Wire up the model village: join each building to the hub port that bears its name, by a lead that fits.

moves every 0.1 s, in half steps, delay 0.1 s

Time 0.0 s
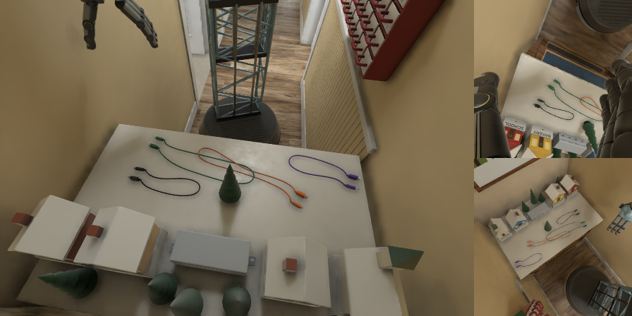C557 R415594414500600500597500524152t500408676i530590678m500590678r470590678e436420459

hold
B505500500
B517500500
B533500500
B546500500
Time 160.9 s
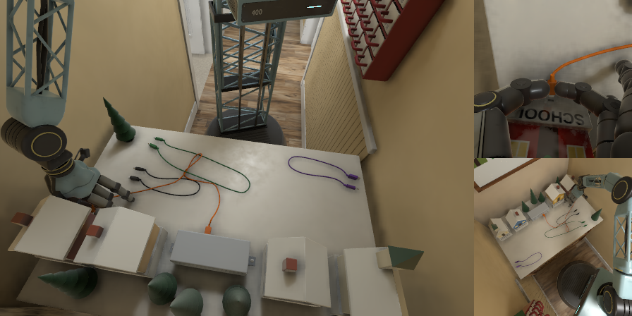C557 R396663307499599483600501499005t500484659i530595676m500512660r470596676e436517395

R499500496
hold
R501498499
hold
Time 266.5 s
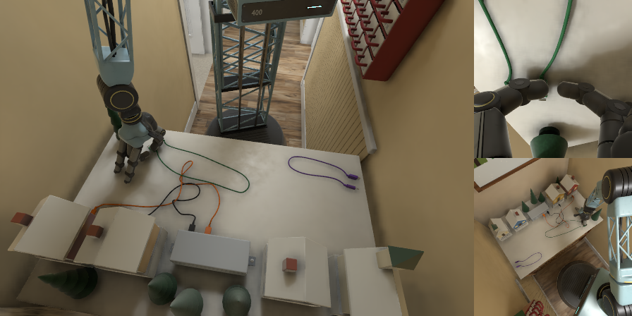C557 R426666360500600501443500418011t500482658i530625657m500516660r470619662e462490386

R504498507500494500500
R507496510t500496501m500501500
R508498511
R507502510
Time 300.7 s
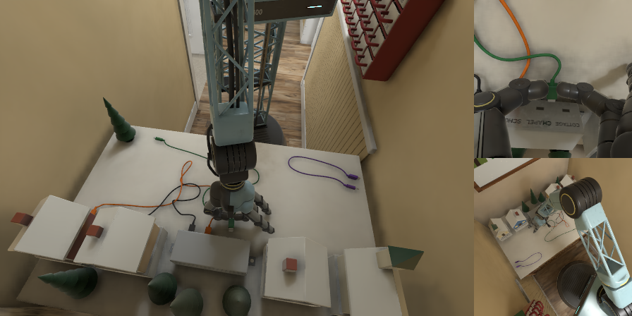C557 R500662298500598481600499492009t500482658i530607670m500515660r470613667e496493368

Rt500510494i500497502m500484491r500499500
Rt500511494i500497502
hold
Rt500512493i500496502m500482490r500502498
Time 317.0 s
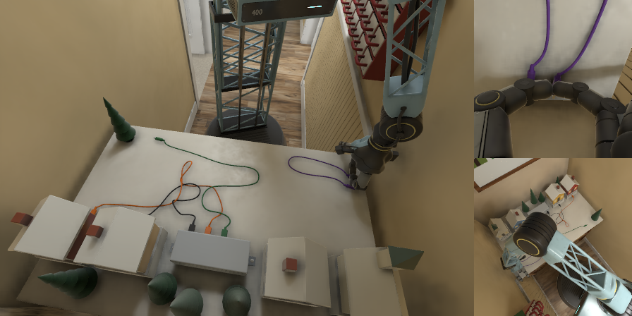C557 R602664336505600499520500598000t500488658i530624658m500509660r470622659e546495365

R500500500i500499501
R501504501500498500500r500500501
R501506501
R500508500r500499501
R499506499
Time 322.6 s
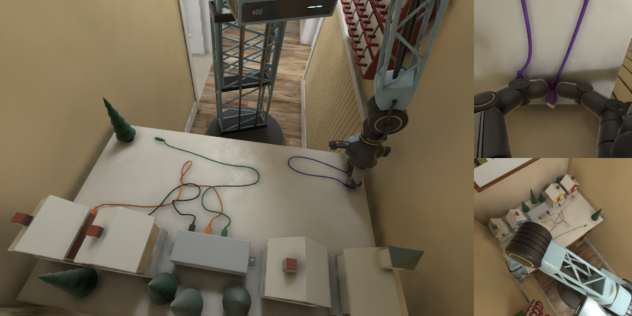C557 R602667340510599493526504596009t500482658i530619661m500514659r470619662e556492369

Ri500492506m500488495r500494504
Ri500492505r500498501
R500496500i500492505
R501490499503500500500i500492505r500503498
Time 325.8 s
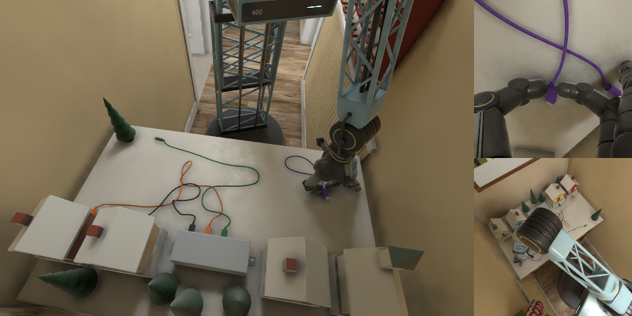C557 R576666326508599494597494523011t500481659i530599675m500515660r470605672e543491366

hold
hold
R500500500
Rt500501500m500499500
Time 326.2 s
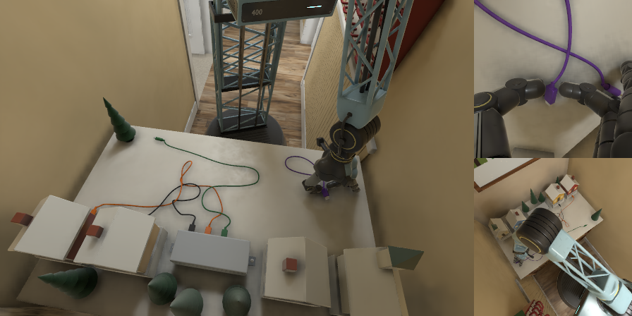C557 R577667326508599494597494523017t500478659i530601674m500518660r470601674e543491366

R501492501496504501500r500505497
R503484503494510500500t500504499i500523483r500521485
R499480499490514498500i500522484m500498499r500523483
R489484494489514500500t500505498i500513490m500495498r500516488
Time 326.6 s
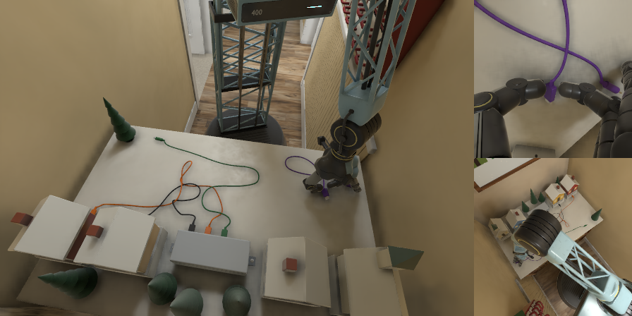C557 R577666326508599492598494521016t500478659i530602673m500517660r470602674e545489368

R489492491492510500500t500501500i500507494m500499501r500509492
R492502494497506500500t500501499i500503498m500498500
R493508496t500499500i500504497m500502501r500504496
R497508497r500505496
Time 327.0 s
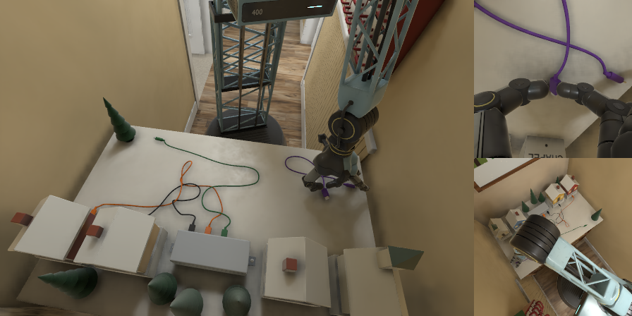C557 R575663325508599486599494513009t500482658i530622659m500515659r470621660e550487370

R503506500r500503497
R508506500r500504496
R508506500r500502498
R507506501r500501499
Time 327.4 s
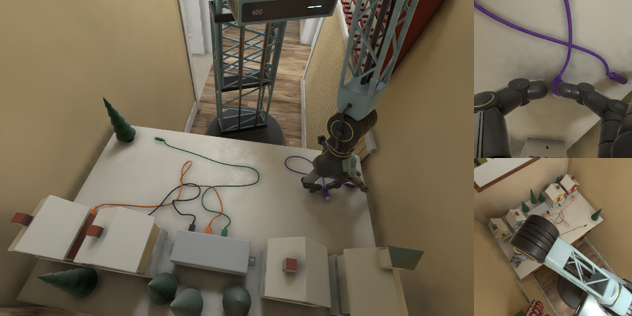C557 R575664324508599486599494513011t500481658i530625657m500516660r470623658e550488370

R507506501
R508506500
R507504499
R503504500
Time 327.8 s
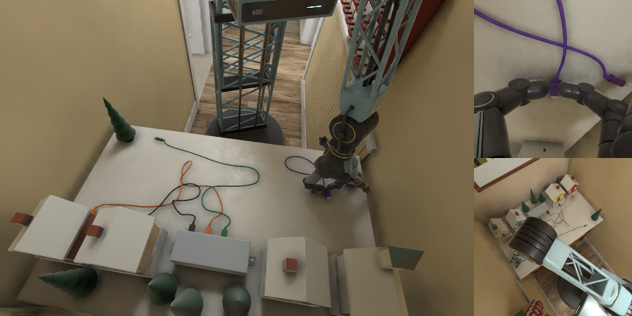C557 R577666324508599486599494513011t500481657i530625657m500516660r470624657e552489370

hold
Rm500501501
hold
Rm500501502
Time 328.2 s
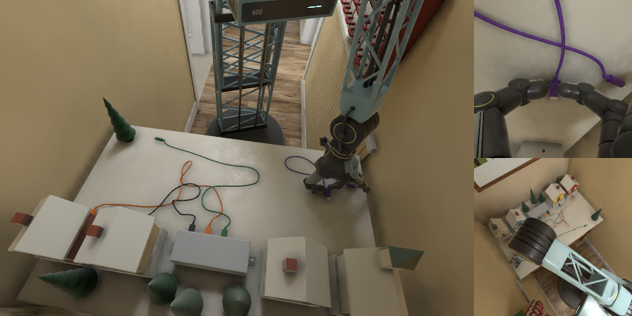C557 R577666324508599486599494513011t500481657i530625657m500516659r470624657e552489369

hold
R501502501
R504504501m500502502
R506504503500502500500
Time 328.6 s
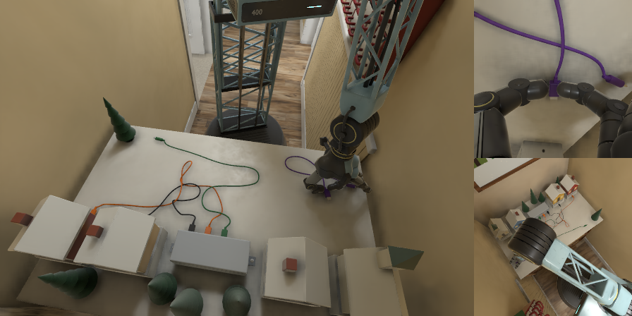C557 R578666324508599485599494513010t500481657i530625657m500515659r470624657e553489369

R506502503500504500500
R503504503
Rm500504503
R499506501
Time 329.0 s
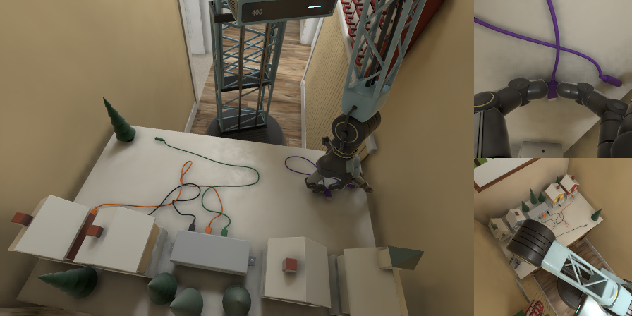C557 R579666325508599485599494511010t500481657i530625657m500515659r470624657e554489370

R497506500
Rm500505503
hold
Rm500505504
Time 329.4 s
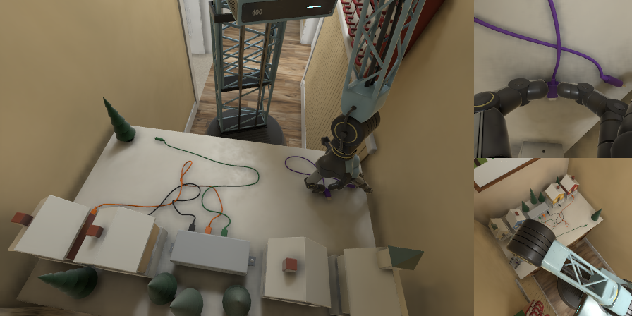C557 R578667325508599485599494511010t500481658i530625657m500515659r470624657e554489370

Rm500505504
hold
Rm500506504
Rm500506505
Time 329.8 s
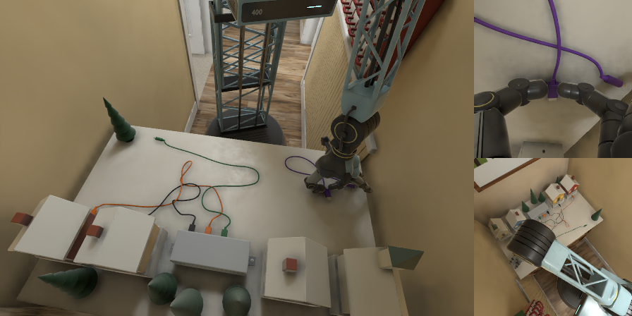C557 R578667325508599485599494511011t500481658i530625657m500515659r470624657e554489370

hold
Rm500506505
hold
hold
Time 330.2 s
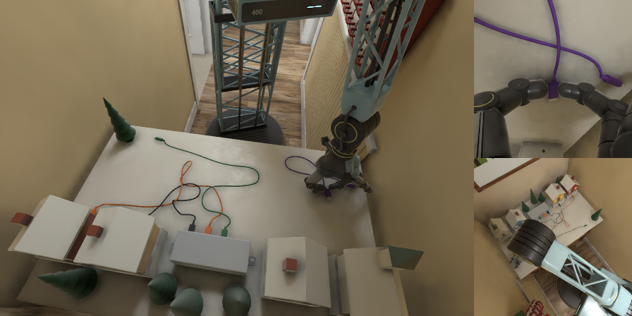C557 R578666325508599485599494511012t500481658i530625657m500517660r470624657e554489370

Rm500505505
Rm500500501
Rm500496497
Rm500495496
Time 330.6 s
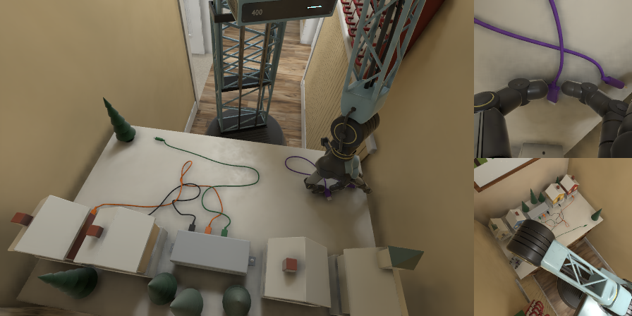C557 R578667325507599485599494511016t500481657i530625657m500521664r470624657e554490370

hold
hold
hold
R501498499506498500500t500499500m500501499
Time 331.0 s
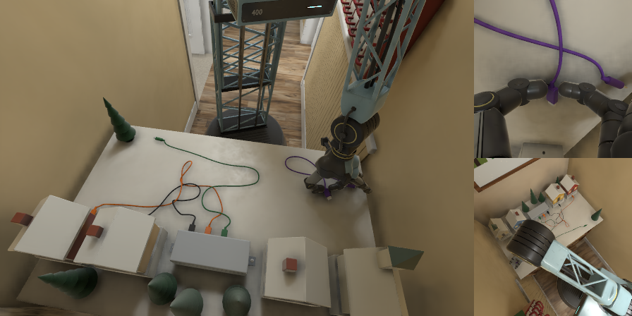C557 R578667325507599485599494511013t500481658i530625657m500517660r470624657e554490370

R501494496511494500500t500498500
R500494492
R500496492t500501500m500498500
Rt500505500m500496500
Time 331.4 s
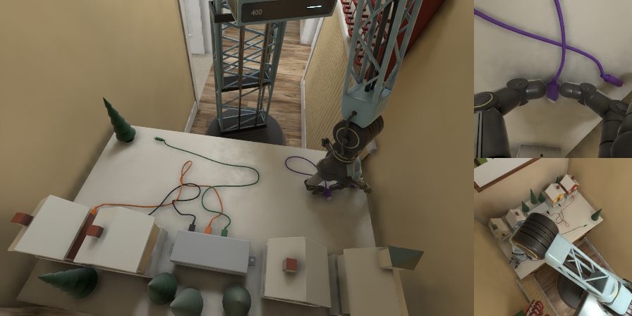C557 R578666324508599490599494513015t500479658i530625657m500518660r470624657e548491368

hold
Rt500501500m500496500
Rt500500499i500499501m500497499r500499501
R500500500t500502499i500496503m500496498r500495504
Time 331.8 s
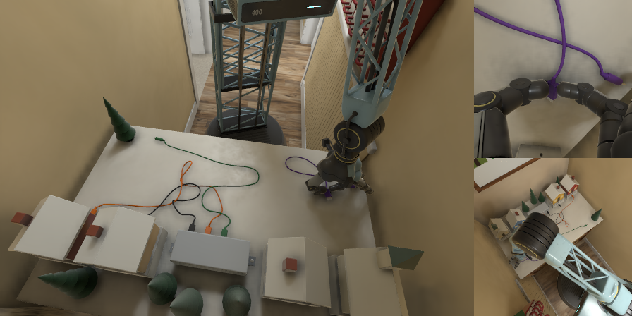C557 R579666323508599490599494513009t500483658i530625657m500515660r470624657e548491368

Ri500494505r500493506
Rt500503499i500493505m500496498r500492506
R500500500t500503499i500492506m500496499r500492506
R500494500t500504498i500492506m500495498r500492506
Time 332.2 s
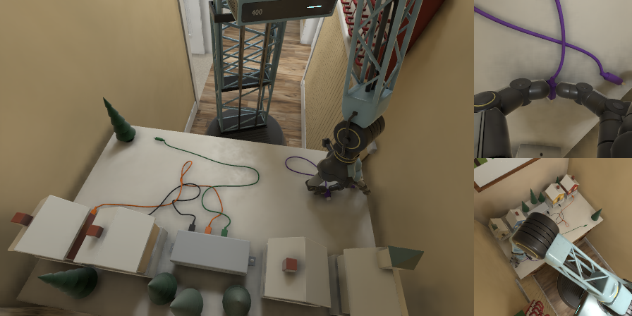C557 R578666323508599490599494513007t500483657i530618663m500513659r470617663e548491368

R500486500500502500500i500492505m500494498r500492505
R497480500500520500500t500504498i500492505r500492505
R496480501500538500500t500504498i500492505m500495498r500492505
R493486501501552499500i500492505r500492505
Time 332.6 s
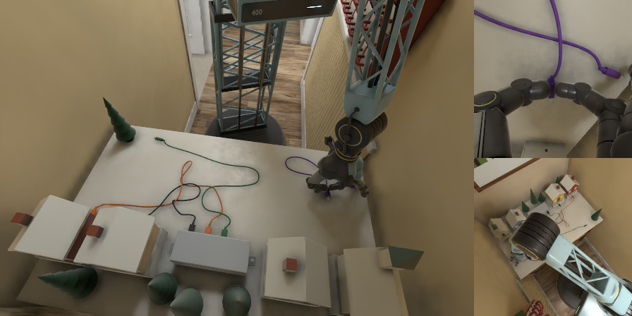C557 R578663323507599490600494504004t500485657i530608669m500512659r470607670e548489369

R493494501504556499500t500505498i500492505m500494497r500492504
R489502500506558500500i500491504r500493504
R492506500506554500500i500494503r500494503
R496512501503544500500i500496502
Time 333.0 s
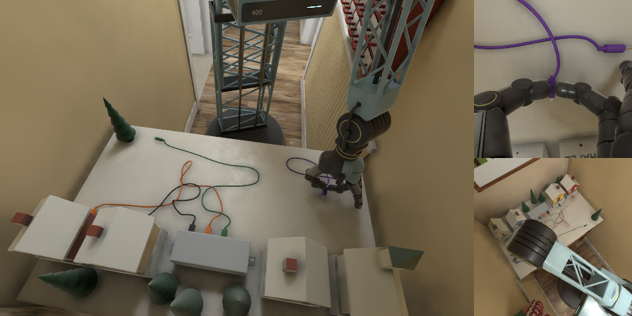C557 R576662323503599491593493464003t500485657i530597675m500512659r470598675e554487371

R497516500500532500500
R500516500500518500500
R501512499t500503498m500495498
R503506500t500501499m500498499
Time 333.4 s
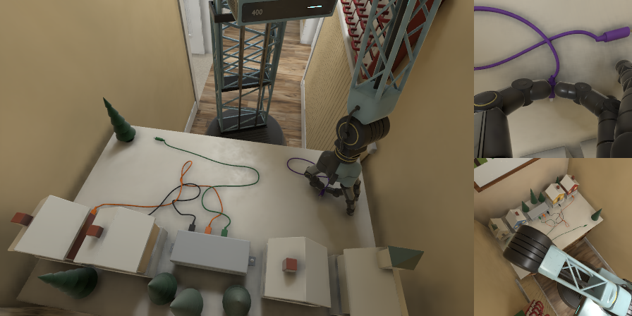C557 R576665324502600491584494446003t500485657i530595676m500512659r470595676e559489371

R504504499t500499500i500501500m500501500
R506504497
R506504497t500499500m500502500
Rt500498500
